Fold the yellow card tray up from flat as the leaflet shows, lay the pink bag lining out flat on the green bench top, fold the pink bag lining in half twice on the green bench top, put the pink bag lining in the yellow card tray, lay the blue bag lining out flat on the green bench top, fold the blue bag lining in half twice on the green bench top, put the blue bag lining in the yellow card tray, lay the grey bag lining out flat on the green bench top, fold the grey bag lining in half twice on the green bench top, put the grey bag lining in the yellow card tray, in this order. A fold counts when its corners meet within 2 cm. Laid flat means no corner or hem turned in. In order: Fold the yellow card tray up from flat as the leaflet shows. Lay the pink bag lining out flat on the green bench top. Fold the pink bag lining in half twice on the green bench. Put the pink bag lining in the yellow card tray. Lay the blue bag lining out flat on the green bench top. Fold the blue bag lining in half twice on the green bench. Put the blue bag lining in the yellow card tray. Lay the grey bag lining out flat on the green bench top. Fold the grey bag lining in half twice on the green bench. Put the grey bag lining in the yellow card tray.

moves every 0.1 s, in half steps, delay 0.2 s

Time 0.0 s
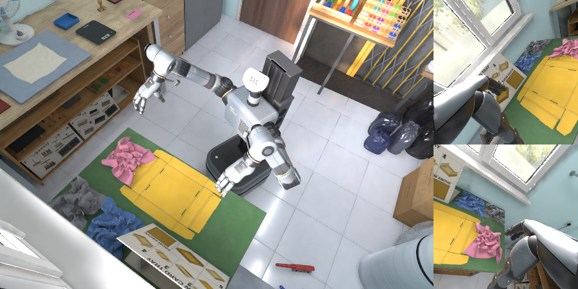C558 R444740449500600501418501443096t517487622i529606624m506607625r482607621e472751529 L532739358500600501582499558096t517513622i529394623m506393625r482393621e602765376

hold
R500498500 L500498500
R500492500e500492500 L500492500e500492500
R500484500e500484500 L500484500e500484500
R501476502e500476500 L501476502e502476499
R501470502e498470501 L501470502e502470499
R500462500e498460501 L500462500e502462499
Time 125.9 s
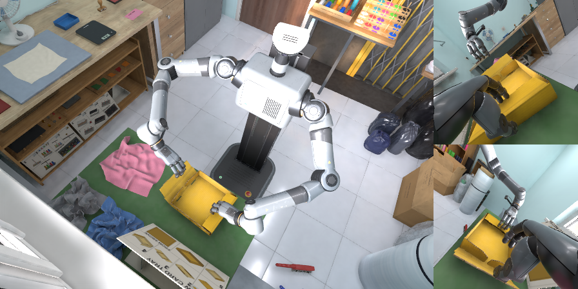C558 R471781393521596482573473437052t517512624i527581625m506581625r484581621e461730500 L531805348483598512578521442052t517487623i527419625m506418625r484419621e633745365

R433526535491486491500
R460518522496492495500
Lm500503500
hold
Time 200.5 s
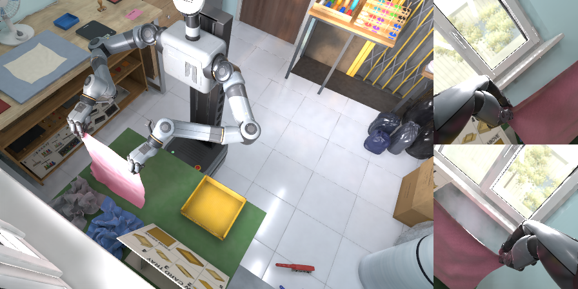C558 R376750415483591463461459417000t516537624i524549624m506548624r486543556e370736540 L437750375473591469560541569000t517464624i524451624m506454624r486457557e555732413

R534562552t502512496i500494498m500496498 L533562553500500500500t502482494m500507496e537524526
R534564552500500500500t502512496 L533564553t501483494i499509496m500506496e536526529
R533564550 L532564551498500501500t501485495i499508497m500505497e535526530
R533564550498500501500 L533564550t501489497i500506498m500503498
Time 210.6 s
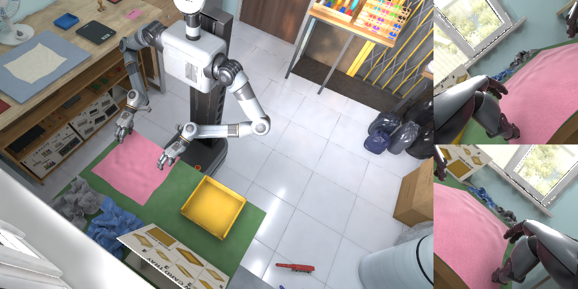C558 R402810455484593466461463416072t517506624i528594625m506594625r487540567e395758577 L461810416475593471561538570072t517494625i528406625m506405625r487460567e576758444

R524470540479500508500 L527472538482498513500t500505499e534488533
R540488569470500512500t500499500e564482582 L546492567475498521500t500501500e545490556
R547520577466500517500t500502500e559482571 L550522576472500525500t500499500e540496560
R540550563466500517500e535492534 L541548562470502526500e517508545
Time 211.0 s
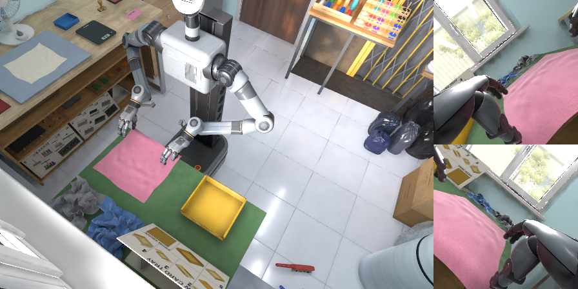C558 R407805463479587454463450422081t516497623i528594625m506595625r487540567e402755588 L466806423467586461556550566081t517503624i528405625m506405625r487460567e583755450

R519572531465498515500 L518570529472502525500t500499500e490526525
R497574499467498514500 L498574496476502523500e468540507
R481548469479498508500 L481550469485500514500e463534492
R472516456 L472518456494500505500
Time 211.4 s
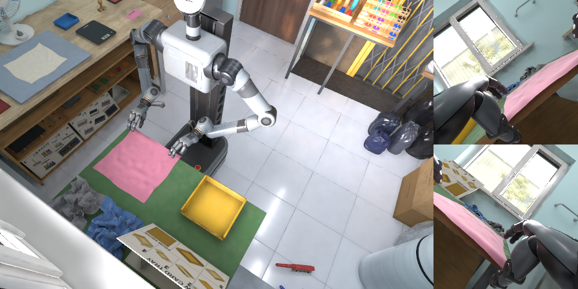C558 R411817470469569435471428437079t517499624i528594625m506594625r487540567e406758590 L471818430453569445545572552080t517501624i528405625m506405625r487460567e582760457

R479486466 L479484466
R492470488 L494468487
R500474500 L500474500
L501490502
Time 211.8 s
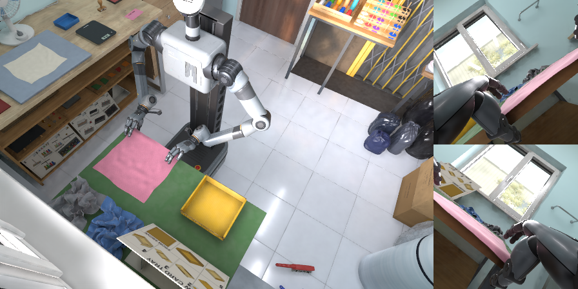C558 R407816464469567433472426439079t517499624i528594625m506595625r487540567e405760585 L467816424451567444544574551080t517502624i528405625m506405625r487460567e579762454

hold
Lt500497500
hold
hold
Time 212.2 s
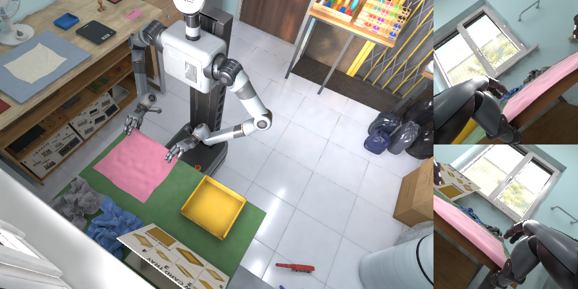C558 R407815464469567433471426439079t517499624i528594625m506594625r487540567e405760586 L467816424451567444544574551081t517503623i528405625m506405625r487460567e579761454

Lt500496501
R499500498
R498500496
Lt500495501
hold
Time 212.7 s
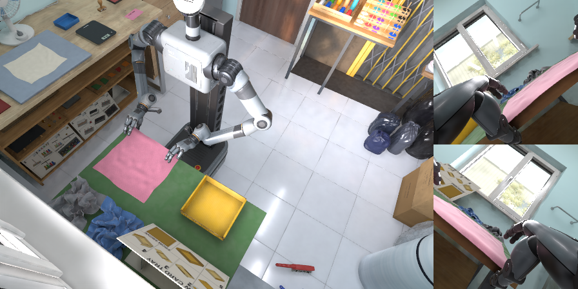C558 R407815463469567433471426439079t517499624i528594625m506594625r487540567e405760586 L467816424451567444544574551081t517503623i528405625m506405625r487460567e579761454

hold
R503500505t500506500i500495500m500494500 L504498503t500499500i500505500m500505500
R503498512t500511500i499489500m500489500 L508498507t500499500i499510500m500511500
R505498515t500512500i499489500m500488500 L510498511t500501500i499511500m500512500
R506498513t500512500i499489500m500488500 L511498513t500501500i499511500m500512500
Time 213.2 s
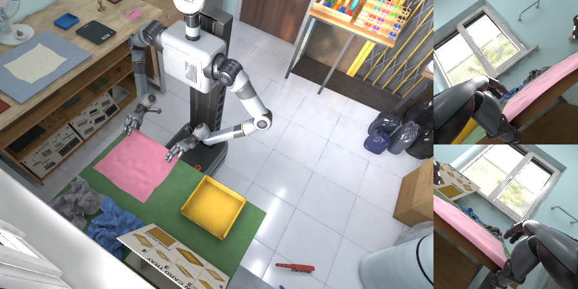C558 R407815464469567433471426439074t517502624i528592625m506592625r487540567e405759586 L467815425451567443544574551078t517502624i528408625m506407625r487460567e580761454

R506498513t500511500i499489500m500488500 L510498511i499511500m500512500
R506498513t500510500i499488500m500488500 L509500509i499511500m500512500
R506498513t500509500i499488500m500488500 L510500511i499512500m500513500
R504498513t500509500i499487500m500488500 L510498511i499513500m500513500
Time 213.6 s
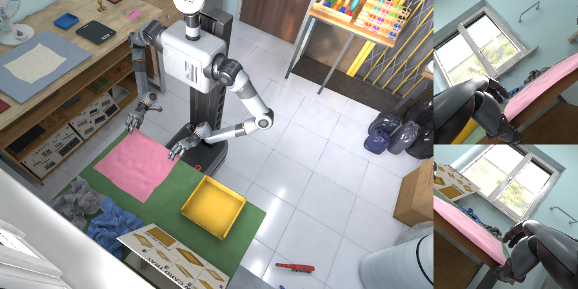C558 R409815467469567433471426439041t517517624i526576625m506574625r487540567e405758588 L470815427451567444544574550062t517503624i526424625m506425625r487460567e582760455

Rt500509500i499487500m500488500 Li499513500m500512500
Rt500510500i499494500m500494500 Lt500494501i500502499m500501499r500500499
R500500500t500502500m500499500 L500500500t500498500i500503500m500502500
Rt501505499i500495499m500496499r500500499 Lt500493500i500503500m500503500
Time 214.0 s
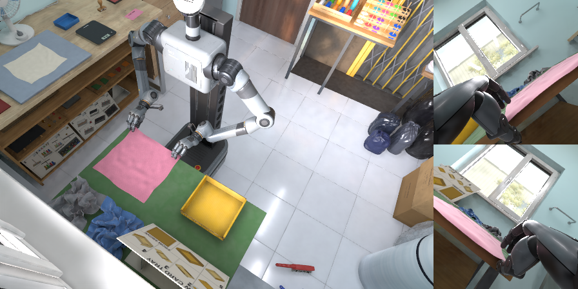C558 R409814469469567433471426439019t517526624i525562625m506562625r487540567e405757589 L471815428451567443544575551049t517503624i525437625m506438625r487460567e583759456

Rt500502500i500498500m500498500r500500501 Lt500491499
Rt500505500r500500501 Lt500490500
Rt500501500i500499500m500499500r500500501 Lt500489500
Rt501508497i500494498m500495498r500500498 Lt500487500
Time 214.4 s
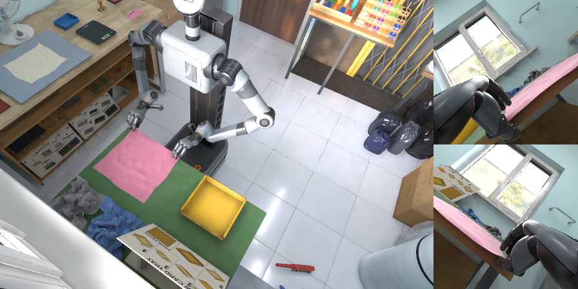C558 R409814469469567433471426439011t517531623i525559625m506559625r487540567e405757589 L471815428451567444544575550037t517494624i525440625m506441625r487460566e583759456

Rt500501500i500500499m500501500r500500499 L499502498t500485500
Ri500502500m500501500 Lt500485500
Rm500503501r500500501 L497500499t500485500
Lt500495499i500505499m500504499
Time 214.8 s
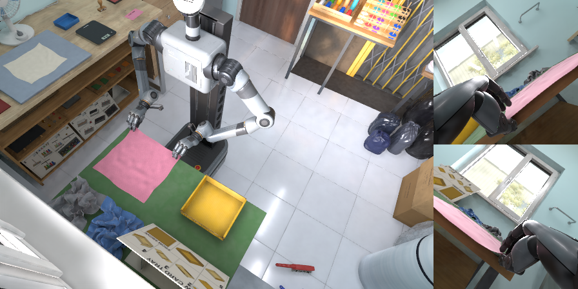C558 R409814469469567433471426439005t517536623i524556624m506557624r487540566e405757589 L471815428451567444544574551022t517479624i525440625m506441625r487460566e582759456

Lt500494498i499508498m500507498r500499498
Lt501494498i499508499m500507499
Lm500505499r500500497
Li500502500r500500498
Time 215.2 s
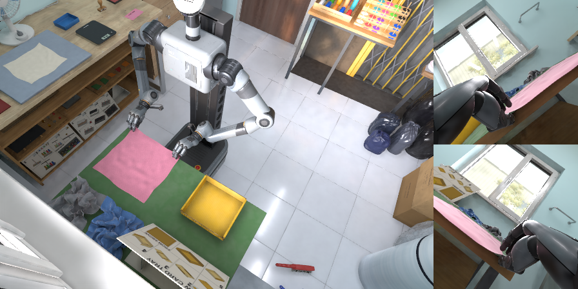C558 R409814469469567433471426439009t517534624i525559624m506559625r487540567e405757589 L471815428451567444544574551008t517471623i524446624m506446624r487460565e582759456

Rt500506500i500496500m500495500 Lt500502501i500502501m500502501r500500503
Li500503500m500503501
Ri500495500m500495500 Lm500503501r500500503
Rt500505500i500495500m500495500 Lt500495499m500500499
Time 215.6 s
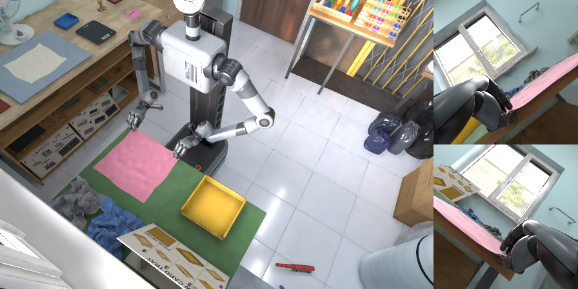C558 R409814469469567433471426439005t517536624i524558625m506557625r487540567e405757589 L471815428451567444544574551005t517471623i524449625m506449624r487460565e582759456

Rt500505500i500495500m500495500 Lt500488498i500502500m500502499r500500498
Rt500505500i499495500m500495500 Lr500500497
Rt500507500i499493499m500495500
Rt501508497i500495498m500496498 Lt501491498m500502499r500500497
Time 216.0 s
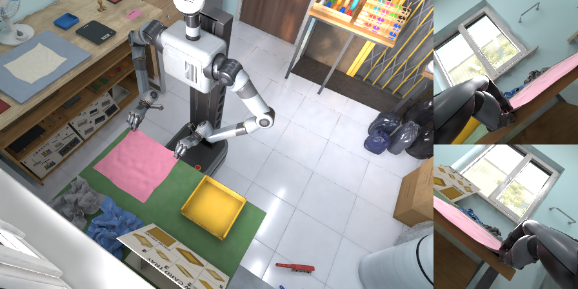C558 R409814469469567433471426439000t517539625i524554625m506552625r487540567e405757589 L471815429451567444544574551000t517469624i523454623m506452624r487459566e582759456

Rt502517494i499490497m500491496r500500497
Rt503525490i499487495m500487493
Rt503526490i499486495m500487493r500500497
Rt503523492i499488495m500489494r500500497
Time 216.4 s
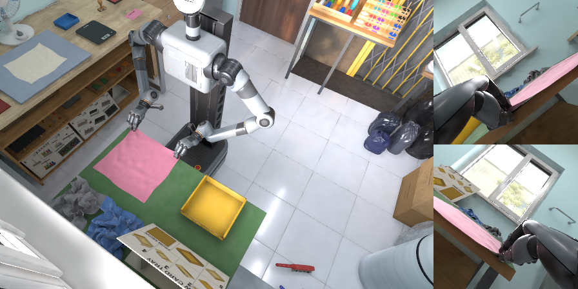C558 R409814469469567433471426439000t517540625i524552625m506550626r487540565e405757589 L471815429451567444544574551000t517469624i523453623m506452624r487459562e582759456

Rt502517495i499491497m500492496r500500497
Rt501512497i500494498m500494497r500500497
Rr500501498
R497496495502500499500r500501500 L496494493502500499500
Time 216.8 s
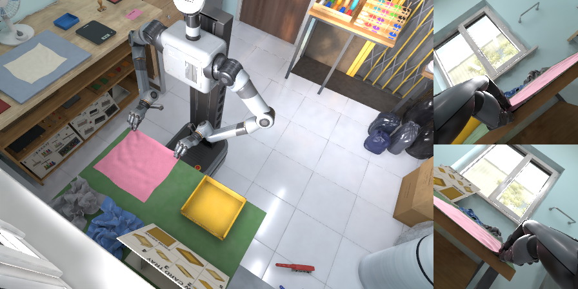C558 R409814469469567433472426439000t516541625i524551625m506550626r487540562e405757589 L471815429451567444544574551000t517469624i523453623m506452624r487459562e582759456

R491474486511500495500 L490470485510500493500
R482450473520500490500 L483448470518500487500
R473442458525500483500t501513496r500500501 L473438453524500486500
R466442448526500481500t501514495i499493497m500493496 L467442447528502484500t501492498i500503499m500501500e497482466
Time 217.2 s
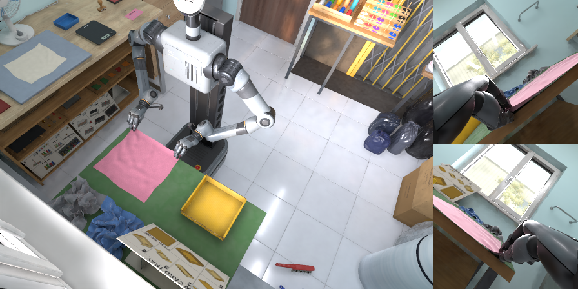C558 R408810468471571436470430435000t516541625i524551625m506550626r487541561e405755591 L470811427454571447546570554000t517468624i523454623m506453623r487459562e584757455

R465442446525498479500t502515495i499492497m500492496 L465442446529502486500t501491498i500504499e486482453
R466444443525498479500t502516495r500500499 L465442446529500486500t501490497i500505498m500502499r500499499e478480442
R464450444528500480500t502518494i499492497 L464448444531500485500t501489497i500506498m500503499
R462456445530502479500t502519494m500491495r500500498 L463454442531500482500t501487496i499506497m500505498r500499498
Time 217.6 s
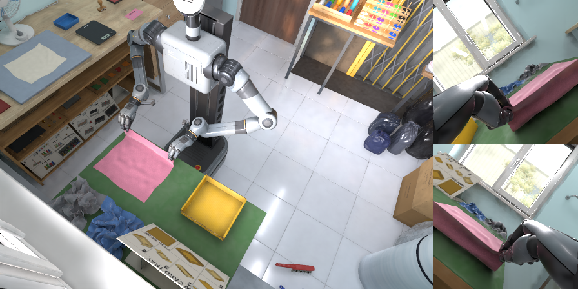C558 R401798457483585450461448424000t516540625i524550625m506550626r487541562e397755584 L463799416462585464554552566000t517466624i524452624m506453624r487459562e582753445

R464464444529502477500t502520494i499491497 L463462442531500482500t501486496i499506498
R463468442529502477500t502521493e431456413 L463466442532498484500t501485495i499507497m500505497r500500498
R461474443529502477500t503522492i499490496m500490494r500501499 L465472441532496484500t502484495m500505497
R461476443529504477500t503522492i499488496m500489494r500501498 L466476443532496484500t502483495i499508497m500506497r500500498
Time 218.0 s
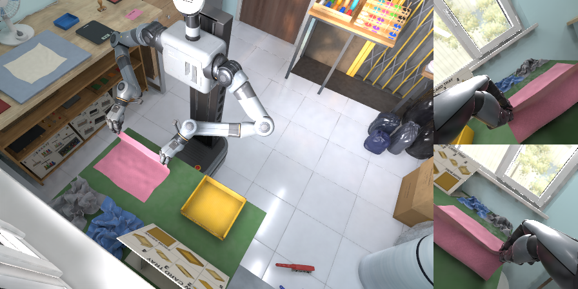C558 R394790445498595469455471416000t516541625i524551625m506550626r487541560e380747566 L455790404473595484559529575000t517466624i523453624m506454624r487458560e572747430

R461478443527504478500t503523491m500488493 L465480441531498482500t502482494i499509496
R465480446526502481500t503524491i499487495 L466480443531498485500t502482493i499510496m500507496
R479486466518502487500t503525490i499486495m500488493r500500499 L476486465520498490500t502480493i499510496m500508496r500499499e457478467
R492494488 Lr500499499
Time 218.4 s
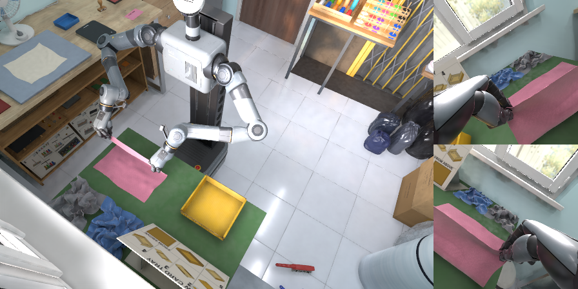C558 R386785434513599489451497413000t516542625i524552625m506550626r487542558e372741548 L448786393485599507559504580000t517465624i523453624m506454624r487458558e559741418

Rr500501499 L504498503502500499500t502482493i499509496m500507496
R502496504 Lt501488496i500506498m500504498r500500499
Lt501490497i500505498m500503498
hold
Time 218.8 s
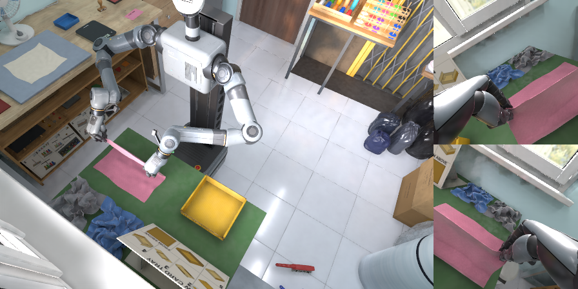C558 R384784431517598495450504413000t516542625i524552625m506550626r486543557e372740545 L446784390488598513559497581000t517465624i523453624m506454624r486457557e557739417

hold
hold
R501500502
R500502500
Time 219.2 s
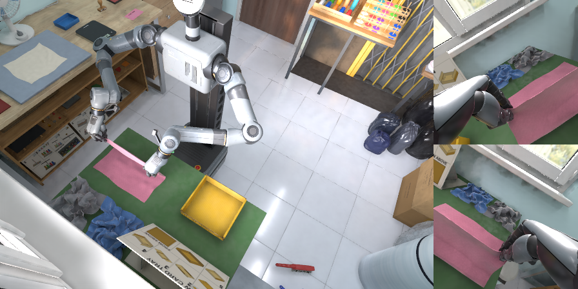C558 R384784431517598494450504414000t516542625i524552625m506550626r486543557e372740545 L446785390488598513559497581000t517466624i523453624m506454624r486458557e557739417

hold
hold
hold
hold
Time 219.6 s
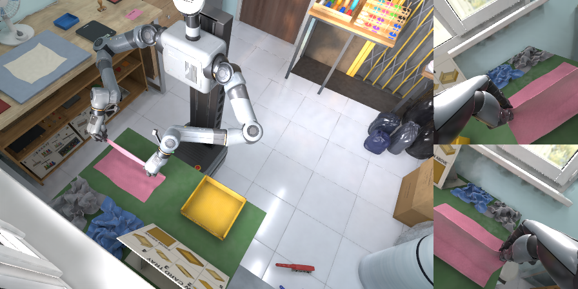C558 R384785431517598494450504414000t516542625i524552625m506550626r486543557e372740545 L446785390488598513559497581000t517466624i523453624m506454624r486458557e557739417

hold
R485526478510500493500 L492528470510500493500
R473556458520500486500 L485556441520500486500
R466572443525500483500 L477572429523500482500t501489497
R463576447524500486500 L476574432523498482500t501487496i500506498m500504498
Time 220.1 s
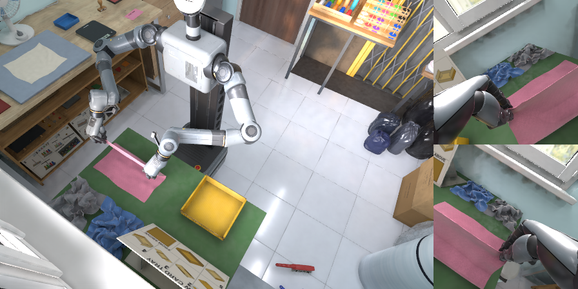C558 R382790427522598501450512414000t516542625i524552625m506550626r486543557e372742538 L445790385493598520559488580000t517465624i523453624m506454624r486458557e552740415

R464572453522500489500 L476572443520498486500t501485495i499507497m500505497
R467568460518500491500 L478568451516500488500t501483495i499508497m500506497
R474560468512500497500 L483558460t501481494i499510496m500507496
R479546479504500500500 L490544469501500497500t502480492i499511495m500508495
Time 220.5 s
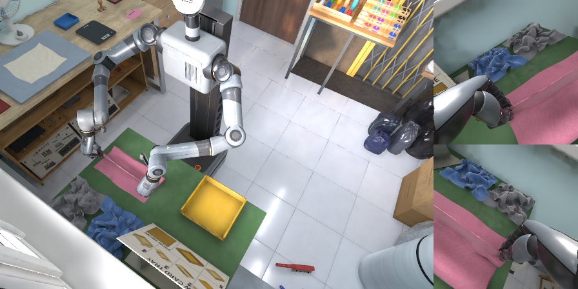C558 R376805416531593517453531417000t516543625i524552625m506550626r486543557e377745520 L439806374503593535556469577000t517465624i524451624m506454624r486458557e534743413

R487524491 L498526483
R494508501 Lt502480492
hold
R495502504
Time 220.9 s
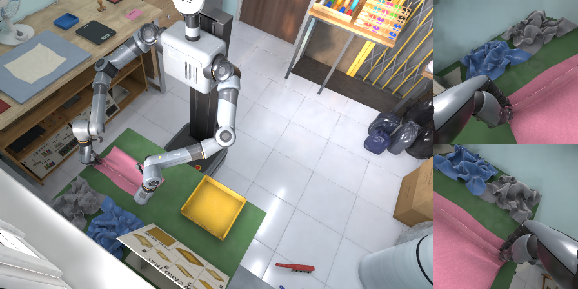C558 R374811413532593519454533418000t516543625i524552625m506550626r486543557e380746514 L437812370504593536556468576000t518464623i524451624m506454624r486458557e528744413

hold
hold
hold
hold
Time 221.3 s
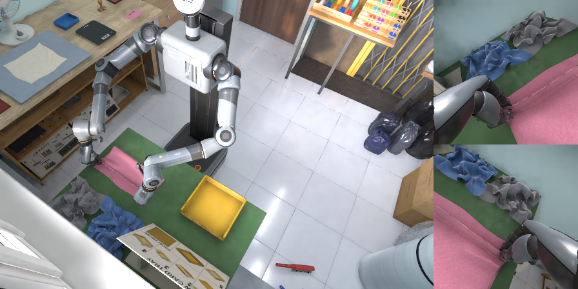C558 R374811413532593519453532418000t516543625i524552625m506550626r486543557e380746514 L437812370504593536556468576000t518464623i524451624m506454624r486458557e529744413

R495500503497500504500t503522491i499487495m500489493 L506496495495500503500t501482493i499510496m500506496
R491496500490500507500t501509496i500497498m500498496r500498503e491498518 L503494492489500505500t500491497i500501499m500497499r500501503
R486490489483500511500t500492499i501509500m500512499r500499505e492498520 L497488484485500510500t500504500i501488501m500485501r500501505
R480484481478502515500t500483499i501515500m500517500r500497508 L493480477480500514500t499510500i502483501m500483500r500503507
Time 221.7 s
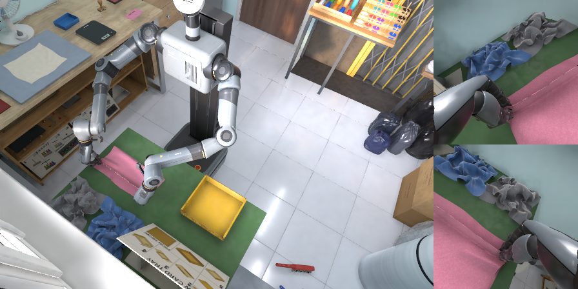C558 R373811412530594516453529417000t517543624i524552626m506551626r486543557e379746516 L437811370502594533557472578000t518464623i524451625m506453623r487458557e530745413

R485460487477502518500t500481499i501514499m500517499r500498507 L498458483474500515500t499513500i502483499m500480501r500502507
R499440503477500522500t500486500m500510500r500499505 L504440503470502512500t499509501i501489500m500489501r500501505
R513442531481504525500t500495500i500503499m500503499 L519442526469506510500t500503500i500496499m500495501e569490504
R522460554483508524500 L537460544471512510500
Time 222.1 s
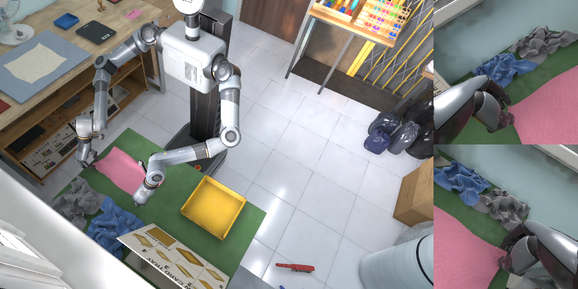C558 R370803409517599500450509414025t517526623i525567625m506568625r487540566e377746522 L436803366493599515559491580025t517474623i525432625m506433624r487460565e537745414

R529474568485512523500t500501500m500499500 L549474559473516509500i500501500
R533484577487514524500 L553482563474518506500
R535488581489514523500 L555488567475520503500
R531488574491512522500 L552490561478518504500
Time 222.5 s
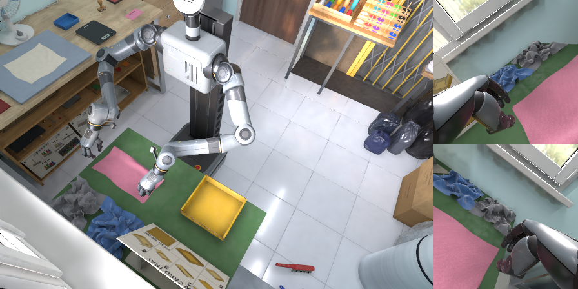C558 R375797422499599488443489418026t517526623i525568624m506568624r487540567e376749539 L445797376487599496567512574025t517474623i525432625m506432625r487460566e555744418

R518492547494508514500 L534494542486512503500
R506498517
hold
R499504498
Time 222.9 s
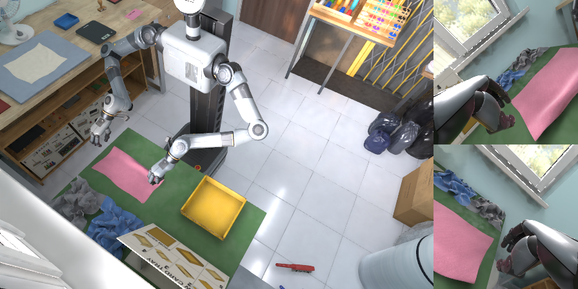C558 R379794433487598483440479423026t517526623i525568624m506568625r487540567e377750548 L452794385484598486572521566025t517474623i525433625m506432625r487460566e566743423

hold
hold
R502498504 L504498503
R504498503 L501498502
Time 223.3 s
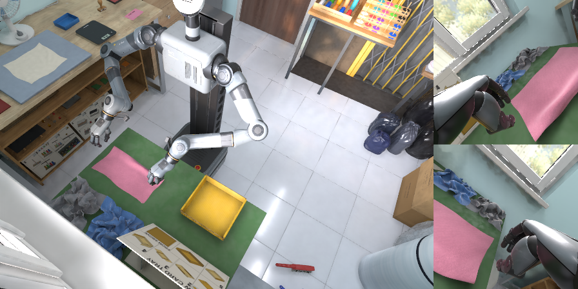C558 R379795433488598484440479423026t517526623i525568624m506568625r487540567e377750548 L452795385485598486573521566025t517474623i525433625m506432625r487460566e566743423

hold
hold
hold
R501522466491510509500t500497500i500503500m500503500e515526466 L470522488492502511500t500503500i500497500m500497500
R505548433484520517500 L437546475483506519500
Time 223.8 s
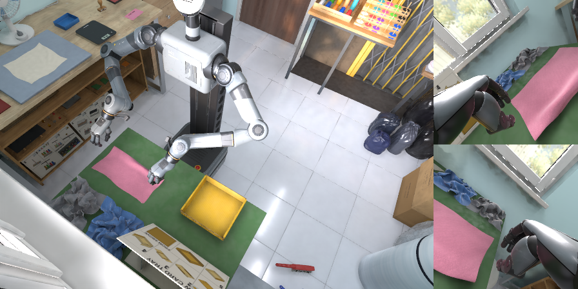C558 R379794433488598484440479423026t517526623i525568624m506568625r487540567e377750549 L452795385485598486573520566025t517474623i525433625m506432625r487460566e566743423

R511562417480524519500 L425564470482508522500
R510562424480522519500 L432562471483506519500
R509558454486512513500 L459560484488504512500
R505552482494502505500 L487552504
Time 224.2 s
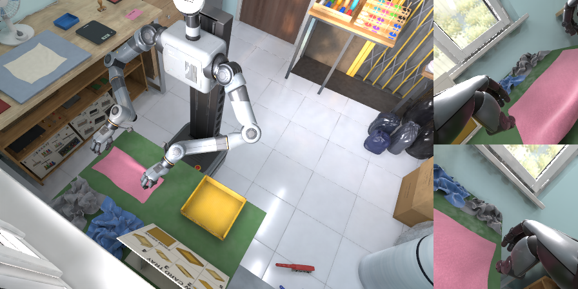C558 R380804419475594476433465435031t517523623i526570624m506571625r487540567e387762534 L439804380472593477572536560031t517477623i526430625m506430625r487460566e555758428

R497532484496488502500e499498489 L516534537499492503500e510532539
R491510469498478501500 L533512564499484503500
R491508460500472500500 L538504577500480500500
R498508454499470498500t501497501 L534504584500480500500t500502501
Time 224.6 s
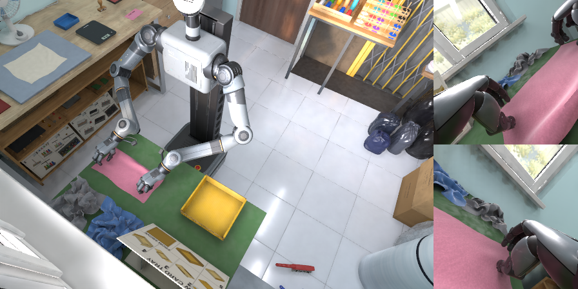C558 R380812413471591471436459435029t516525623i526571624m506571625r487540567e388763530 L438813383469591473568541560030t517476623i526430625m506429625r487460566e556766437

R503506452499470498500t501496501 L529504586500480500500t500503501e522528563
R509506451500470500500t501495501 L521504590502480499500e512528561
R518506451500470500500t501494501 L512506590502478499500t500505501e501530562
R527506451500468500500 L506506590500478500500e491532564
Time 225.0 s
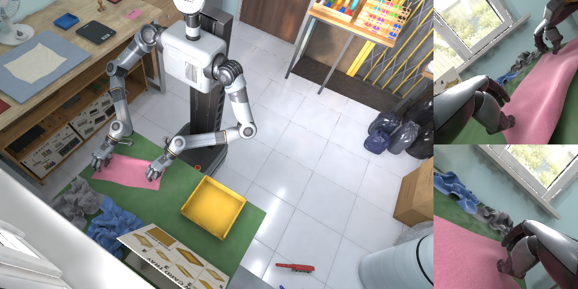C558 R381812403478591466451459423029t516526623i526571624m506571625r487540567e386760525 L445812401473591469559541569029t517475623i526430625m506429625r487460566e561772450

R537508449499466498500t501494501 L498506592500478500500t500506501e478534564
R545508447499466498500t502494502 L488508590502478499500e464534562
R552508442500466500500 L471508581502476499500t500507501e442534559
R558508436500464500500t502494502 L455508573501474497500e424532555
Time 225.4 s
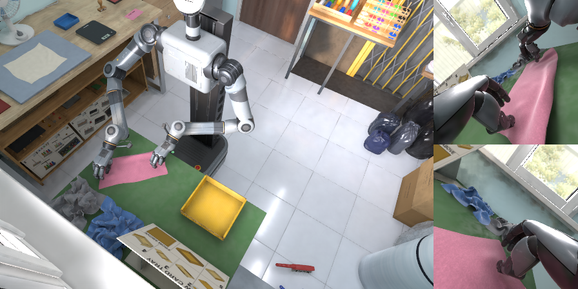C558 R387812393487591461470459414030t516525623i526571624m506571625r487540567e386757517 L446812420478591465547542578028t517474623i526430625m506429625r487460566e557779464

R564510435499462498500t502494501 L444508563501474497500t500508501
R564506444499464498500t502494501 L441504553502476499500
R543486466499478498500 L460484533502486499500t501509501
R519466493 L486464511502498499500
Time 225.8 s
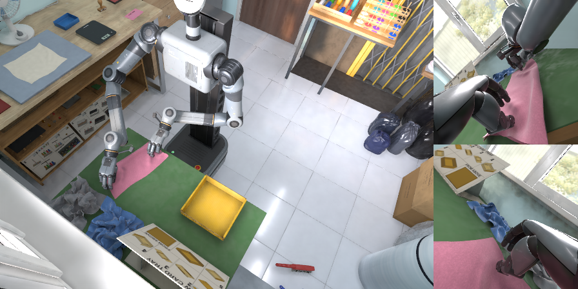C558 R400811380497591459494459409031t516523624i526571624m506571625r487540567e389752505 L437812435485591461532541585029t516475623i526430625m506429625r487460566e540785474

R505462538502502499500t501499499 L513462494502514499500t501501500
R505472580504506500500t499503499e445474565 L531474490503528496500t500496500
R506480599504508500500t499504499e448480581 L537482489505536496500
R505484602504508500500e457482581 L536482487505538497500t500496500
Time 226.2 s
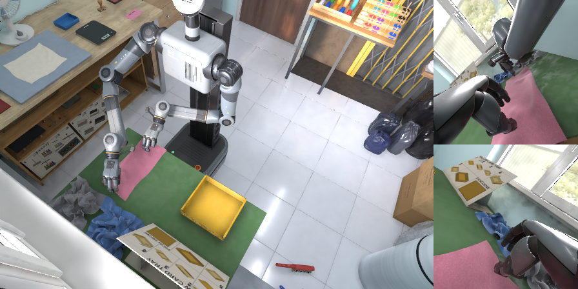C558 R404806383500592461498461408035t518519624i526571624m506571625r487540567e382747511 L436806436485592463535540585036t517482624i526430625m506429625r487460566e543784473

R504486600504508500500e464480577 L536484482505536497500
R505486598504508500500 L536484482505536496500
R506484599504508500500 L537484484505536496500e570456448
R511484599506508499500 L536482487505536497500
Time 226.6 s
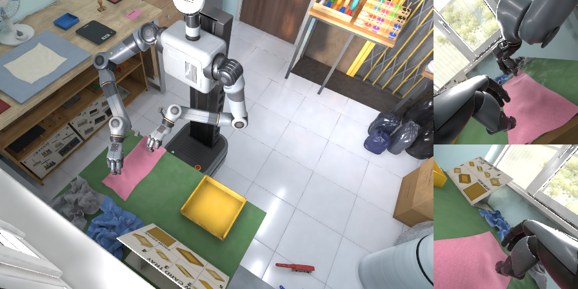C558 R405802407497593463492463407032t517522624i526571624m506571625r487540567e374743528 L444802433478594473560535572032t517478624i526430625m506429625r487460566e559779465

R521488599506508499500 L530486488505528497500
R536492596504508500500 L521490492504520498500
R550496594504508500500e501496553 L509494496
R561500588504508500500e505502542 L502498499500504500500
